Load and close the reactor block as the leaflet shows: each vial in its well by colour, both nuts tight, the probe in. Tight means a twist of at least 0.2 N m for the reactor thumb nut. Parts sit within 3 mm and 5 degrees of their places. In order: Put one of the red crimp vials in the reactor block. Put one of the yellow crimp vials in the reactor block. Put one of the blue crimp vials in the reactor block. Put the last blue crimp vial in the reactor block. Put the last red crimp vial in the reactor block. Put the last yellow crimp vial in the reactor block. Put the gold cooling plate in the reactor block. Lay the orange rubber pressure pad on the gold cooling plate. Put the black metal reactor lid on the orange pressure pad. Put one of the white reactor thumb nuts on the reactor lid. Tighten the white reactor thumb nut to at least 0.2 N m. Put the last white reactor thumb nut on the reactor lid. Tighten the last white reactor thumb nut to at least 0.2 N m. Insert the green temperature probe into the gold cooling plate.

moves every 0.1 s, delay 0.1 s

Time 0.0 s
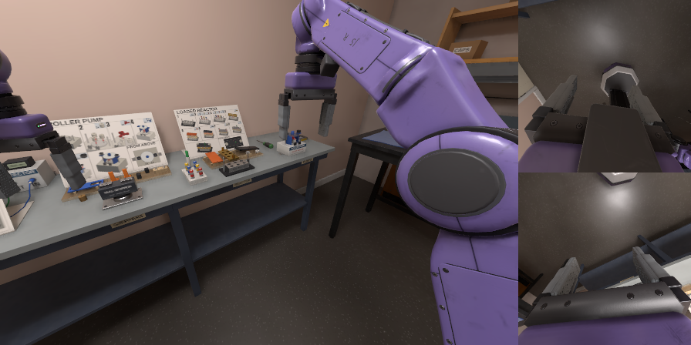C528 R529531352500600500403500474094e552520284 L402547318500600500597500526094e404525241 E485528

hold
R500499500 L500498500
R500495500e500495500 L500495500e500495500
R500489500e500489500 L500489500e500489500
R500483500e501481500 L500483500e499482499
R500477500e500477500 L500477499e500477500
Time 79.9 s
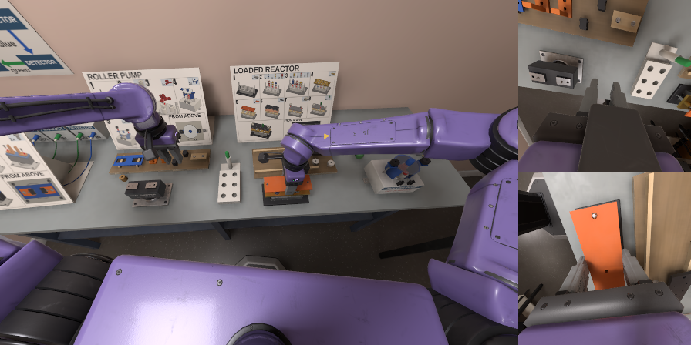C559 R527635319500600500493500600057e600548291 L434617332500600500600500507025e386532270 E505559

R500507500
R500506500
R500506500
hold
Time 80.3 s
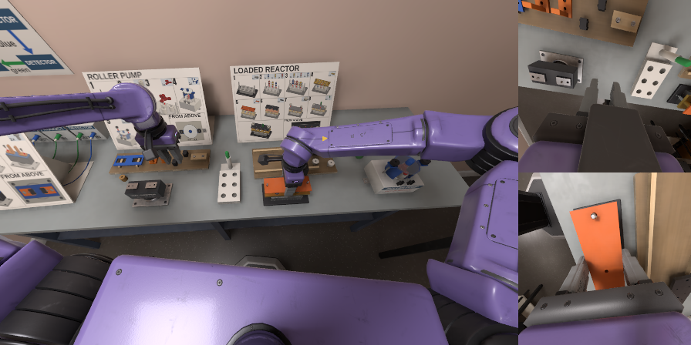C559 R527637319500600500494500600057e599550291 L434617332500600500600500507025e386532270 E505559

hold
hold
R500500501
R500500500
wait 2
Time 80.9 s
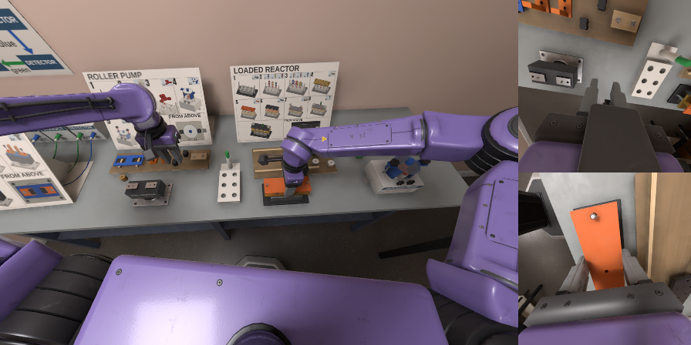C558 R527638320500600500494500600057e599550291 L434617332500600500600500507025e386532270 E505559

hold
hold
R500500500500500500511
hold
R501499500
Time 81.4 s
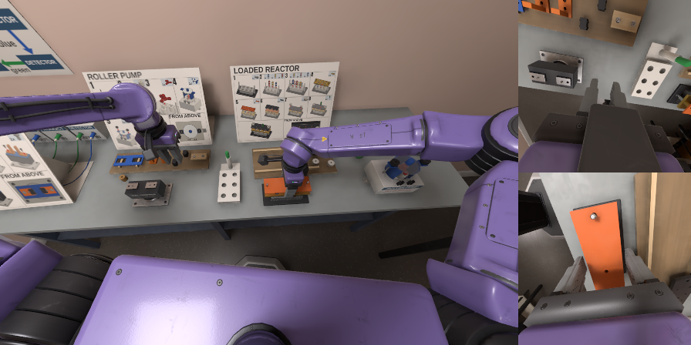C559 R527638320500600500494500600068e599550291 L434617332500600500600500507025e386532270 E505559

R501493499
R501485500
R501474501
R503468504500500500504
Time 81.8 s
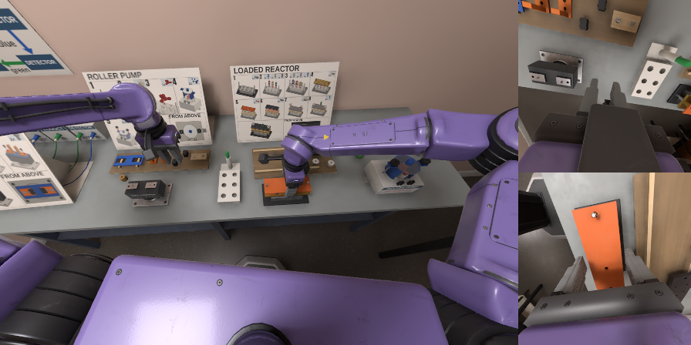C559 R527634320500600500494500600068e600548290 L434617332500600500600500507025e386532270 E505559

R512473514499499501500
R523485526499498503500
R535495540498498504500
R543499550498498505500
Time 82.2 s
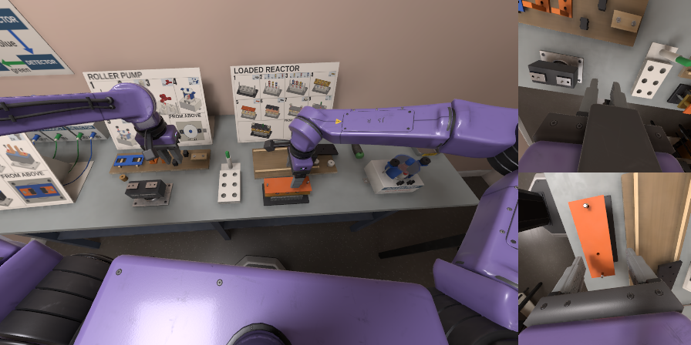C558 R534626327497600499492501600072e605546287 L434617332500600500600500507025e386532270 E505559

R548500556498498505500
R549500557499497505500
R550500557499497505500
R549500557499497505500
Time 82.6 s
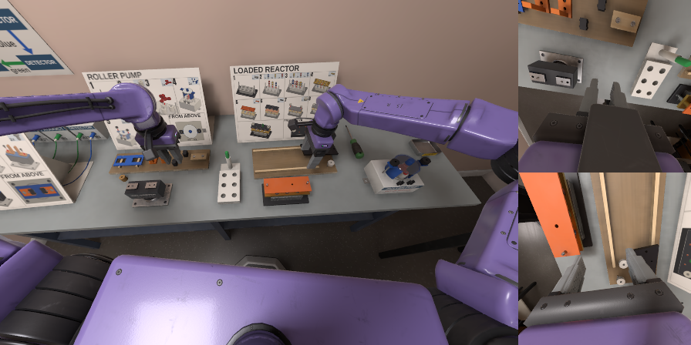C559 R550626346491600496488502599072e608550286 L434617332500600500600500507025e386532270 E505559

R548501556499497506500
R545505553500497505500
R536514542500498504500
R525522530
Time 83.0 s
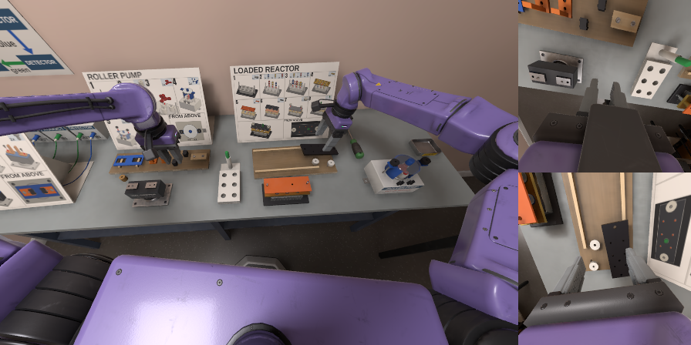C559 R565627363485599495485503599072e605554289 L434617332500600500600500507025e386532270 E505559

R513524516
R505520508501500500500
R501512502
hold
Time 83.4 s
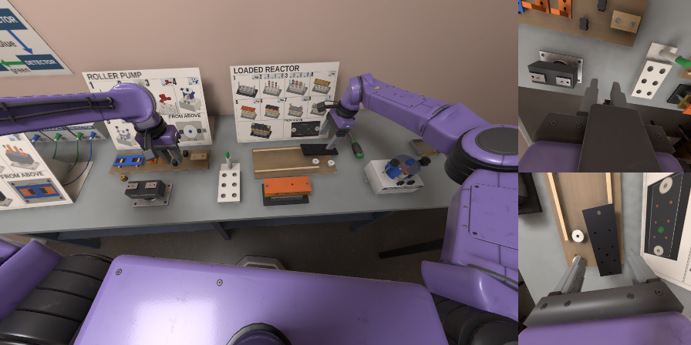C559 R570635368483598494485503599072e601561293 L434617332500600500600500507025e386532270 E505559

hold
hold
hold
R499505500
R498512500500500501500
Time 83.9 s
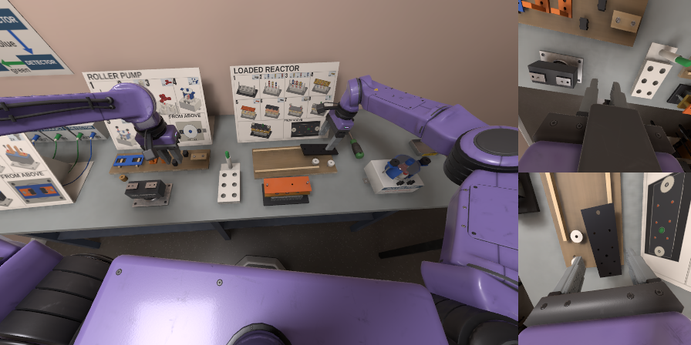C559 R570636369483598495485503599072e601561293 L434617332500600500600500507025e386532270 E505559

R496521500
R495526500
R495525499
R496521499
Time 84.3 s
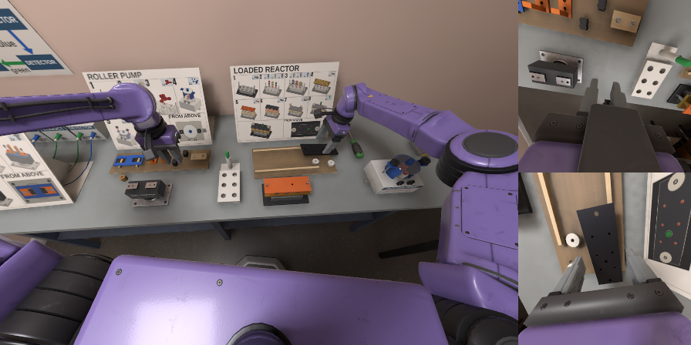C559 R568644368483598495485503599072e600565294 L434617332500600500600500507025e386532270 E505559

R498514499
R498511499
hold
hold
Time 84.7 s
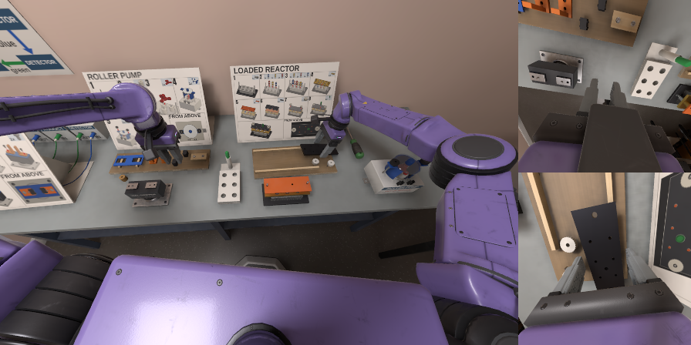C559 R567648368483598495485503599072e600567295 L434617332500600500600500507025e386532270 E505559

hold
R500500500500499500479
hold
hold
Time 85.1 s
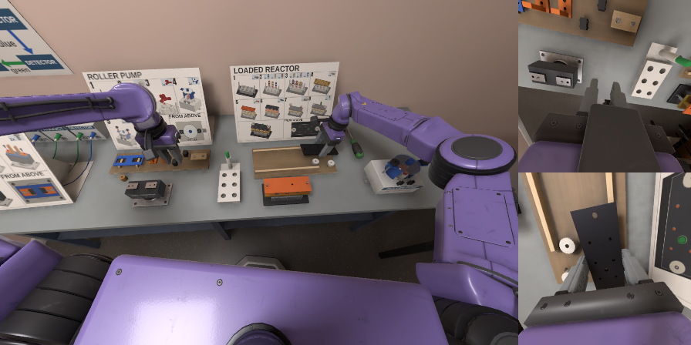C559 R567648368483598495484503599058e599568295 L434617332500600500600500507025e386532270 E505559

hold
hold
R500500500500500500493
R500500500500500500504
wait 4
R500493500
R500484500
R500466500
R499453499
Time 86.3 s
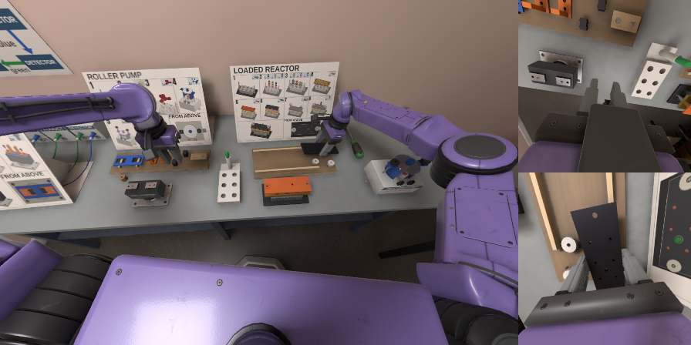C559 R567645368483598495484503599058e600567294 L434617332500600500600500507025e386532270 E505559

R492447493501501500500
R483451486501501498500
R468466475501502496500
R456481466500503494500
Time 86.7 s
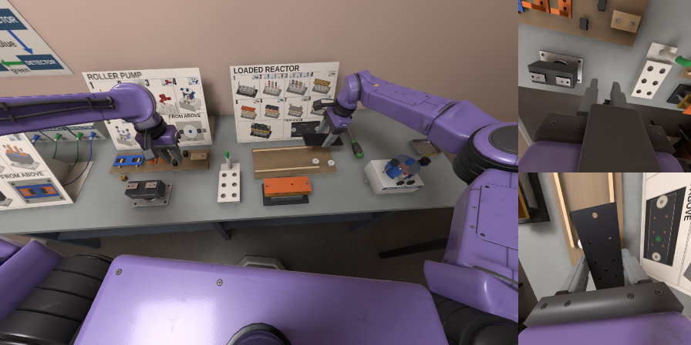C559 R563627365485599496485501599058e603555291 L434617332500600500600500507025e386532270 E505559

R445494458500503494500
R442498456501503493500
R442499456502503493500
R445499457502503493500
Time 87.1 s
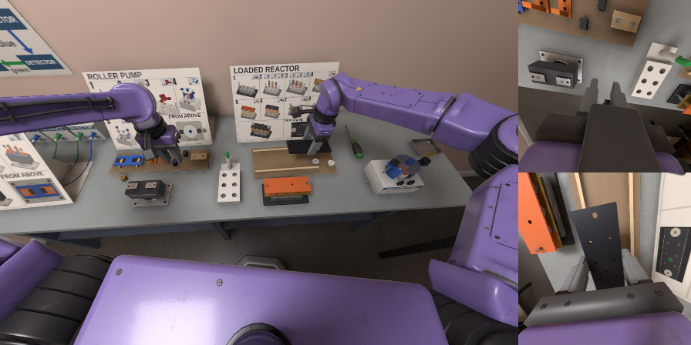C559 R544626350493600498489501599058e601550290 L434617332500600500600500507025e386532270 E505559

R452499462501503495500
R460499469501503496500
R472499478500502497500
R482500486
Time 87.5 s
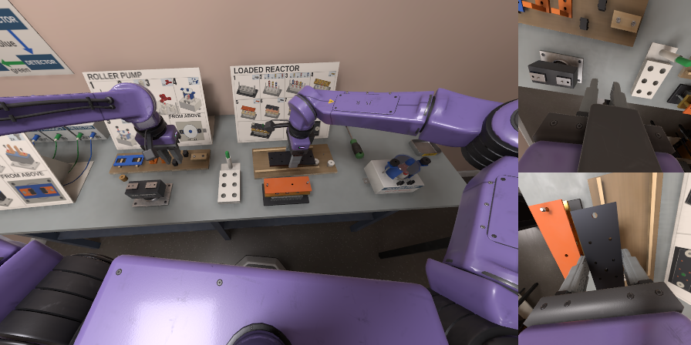C559 R529626339499600500493500600058e595546292 L434617332500600500600500507025e386532270 E505559

R491500493500500499500
hold
hold
hold
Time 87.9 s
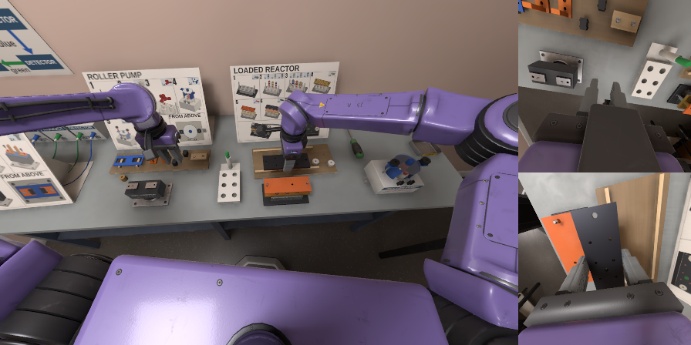C559 R526626337500600500493500600058e593546293 L434617332500600500600500507025e386532270 E505559

R501499493
R501499484
R502499470
R503500460
R503503459
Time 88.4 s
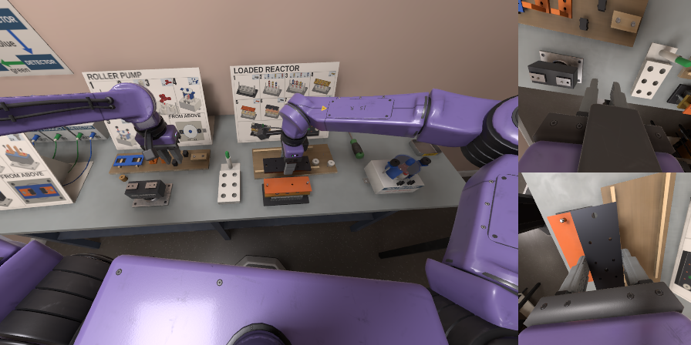C559 R526626332500600500493500600058e596545292 L434617332500600500600500507025e386532270 E505559

R502507466
R501511478
R501512489
hold
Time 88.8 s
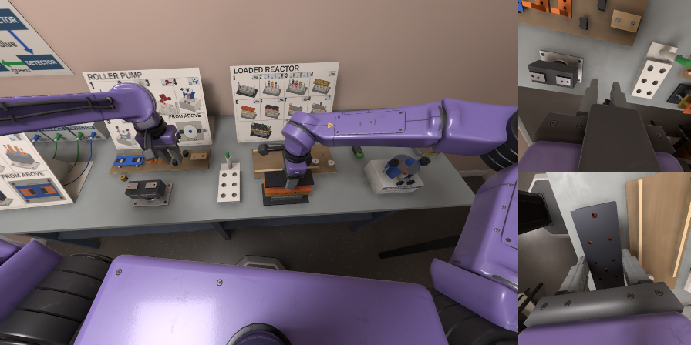C558 R527628320500600500493500600058e600545289 L434617332500600500600500507025e386532270 E505559

R500504499
hold
hold
R500499500
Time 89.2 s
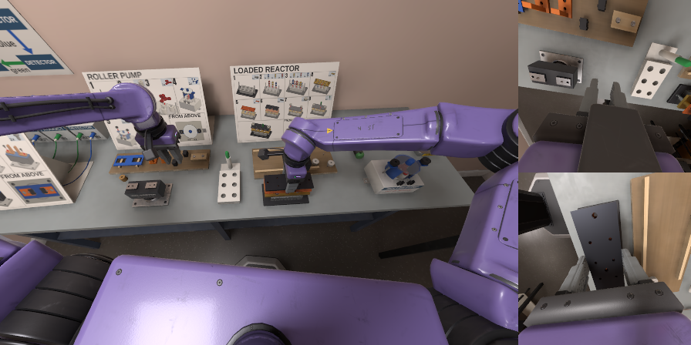C559 R527630319500600500493500600058e600546289 L434617332500600500600500507025e386532270 E505559

hold
R501500500
R501502500
R500504500
R500506500
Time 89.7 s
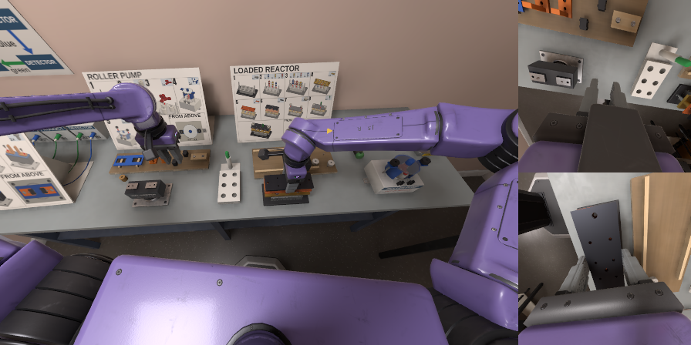C559 R527631319500600500493500600058e600546289 L434617332500600500600500507025e386532270 E505559

R500506500
R500506500
R500506500
R500507500
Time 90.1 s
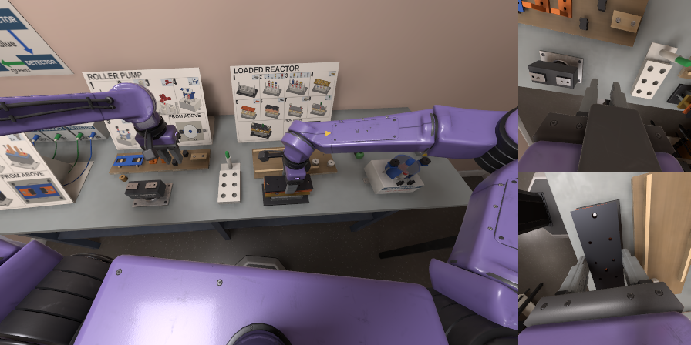C559 R527633320500600500493500600058e600547290 L434617332500600500600500507025e386532270 E505559

R500499500
hold
R500499500
hold
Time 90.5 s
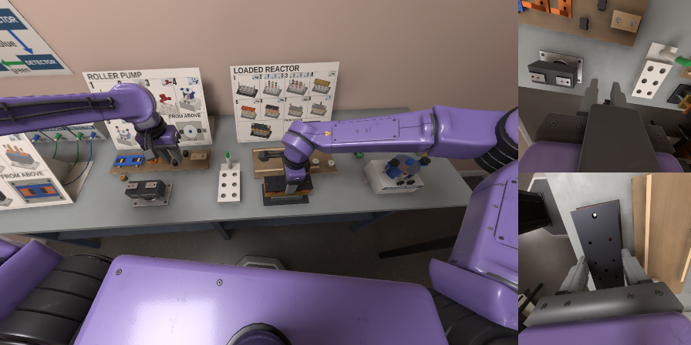C559 R527633319500600500493500600058e600547290 L434617332500600500600500507025e386532270 E505559

R500499500
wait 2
R500500500
R500501500500499500500
R500502500
R500503500500498500500
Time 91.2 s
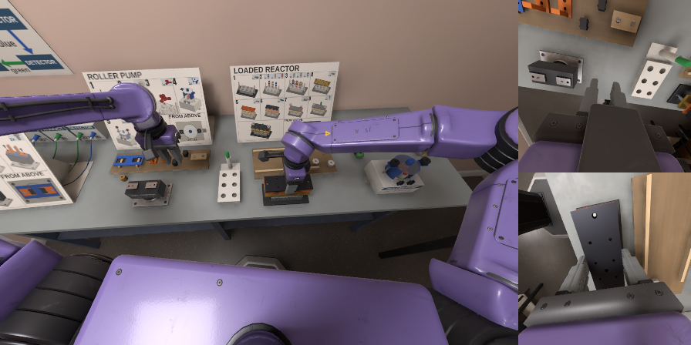C558 R527633319500600500493500600058e600547290 L434617332500600500600500507025e386532270 E505559

hold
R500503500500499500500
hold
R500502500500500500500
R500502500500501500500
hold
R500502500500502500500
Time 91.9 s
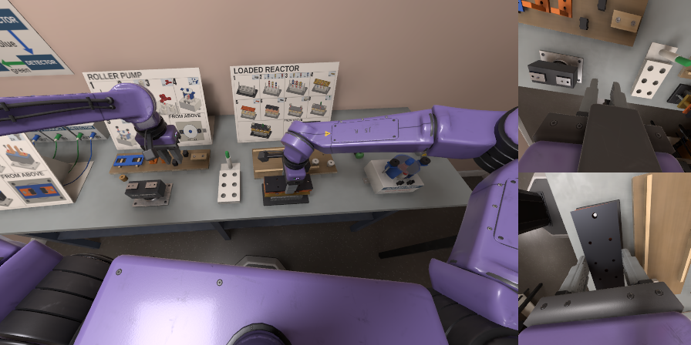C558 R527633320500600500493500600058e600547290 L434617332500600500600500507025e386532270 E505559

R500501500500502500500
R500501500
R500501500500500500500
R500501500500499500500
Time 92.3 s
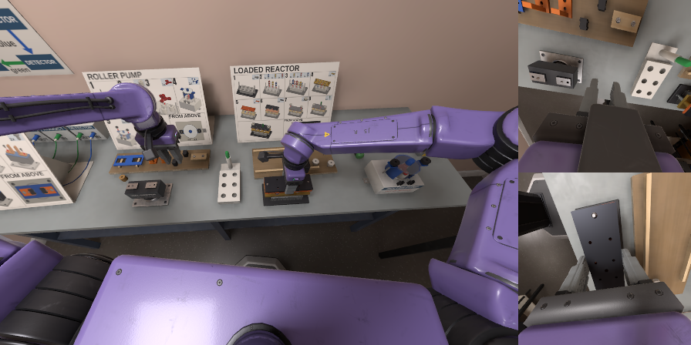C559 R527634319500600500495500600058e599547290 L434617332500600500600500507025e386532270 E505559

R500501500
R500501500500499500500
hold
hold
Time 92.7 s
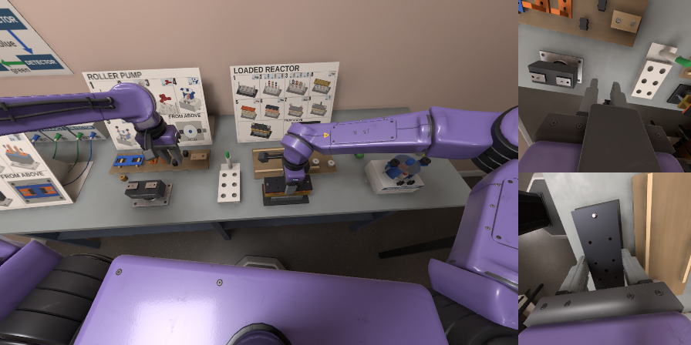C559 R527634320500600500494500600058e599547291 L434617332500600500600500507025e386532270 E505559

hold
R500501500
R500502500
R500504500
R500504500
R500504500
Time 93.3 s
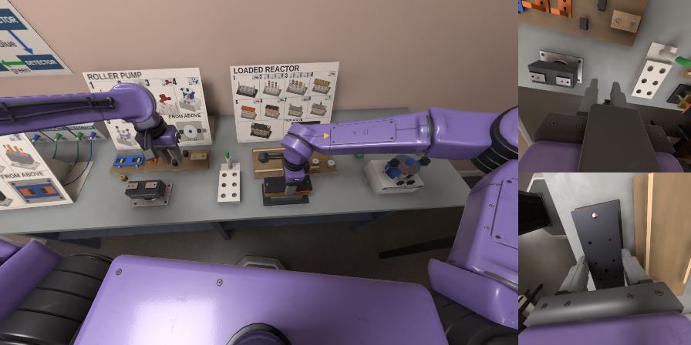C558 R527635320500600500494500600058e599548291 L434617332500600500600500507025e386532270 E505559

R500499500
hold
hold
hold
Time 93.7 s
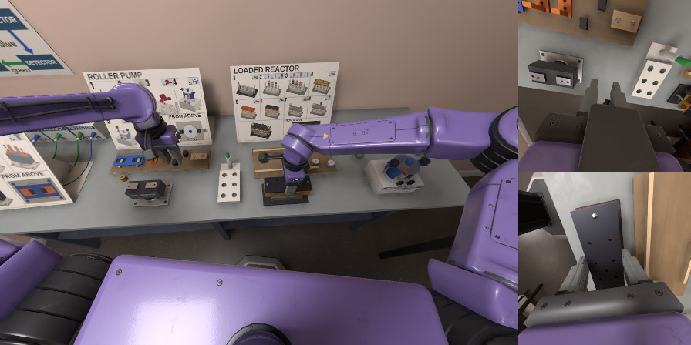C559 R527635319500600500494500600058e599548291 L434617332500600500600500507025e386532270 E505559

hold
hold
R500500500500500500510
hold
hold
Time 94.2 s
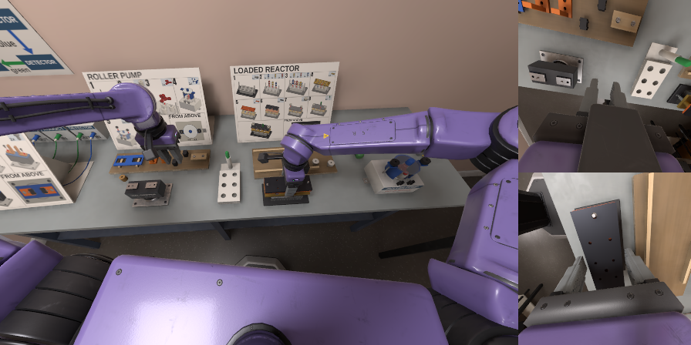C559 R527635320500600500494500600068e599548291 L434617332500600500600500507025e386532270 E505559

hold
R500498500
R500491500
R501482501500499500500
R503474502500496500500
R508474507500490500468
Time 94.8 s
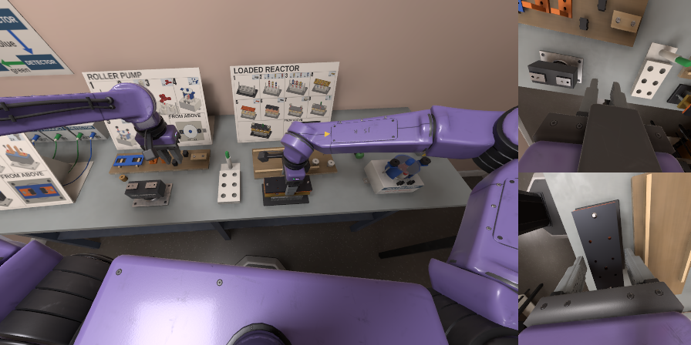C559 R527631320500600500493500600068e600545289 L434617332500600500600500507025e386532270 E505559

R517482516500480500500
R526492526500471500500
R534498534500462500500
R538500538500458500500
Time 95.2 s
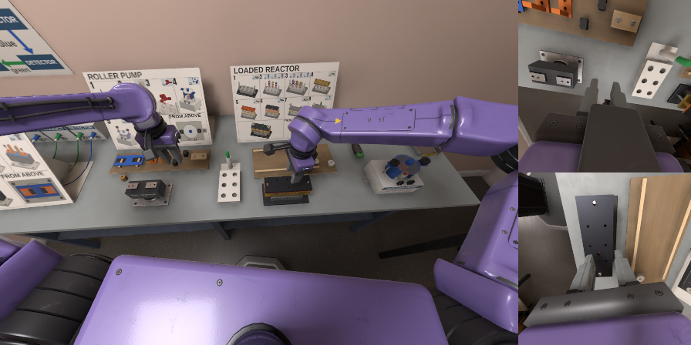C558 R532625324500600500474500597036e603544287 L434617332500600500600500507025e386532270 E505559

R540500540500455500500
R540500539500454500500
R540500539500454500500
R539504538501455499500
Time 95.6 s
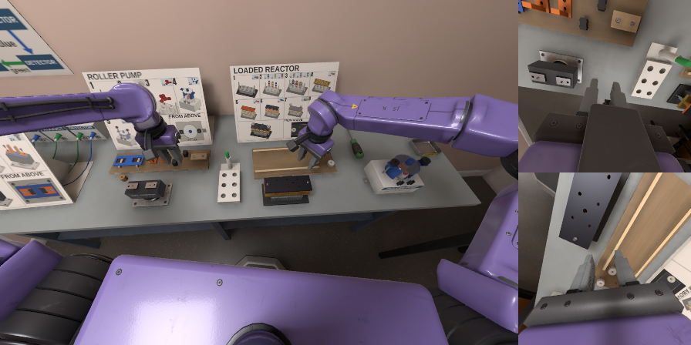C559 R547625339499600500425500566036e606545285 L434617332500600500600500507025e386532270 E505559

R536513536501458499500
R530523530501465499500
R521533521500475500500
R512536512500485500500
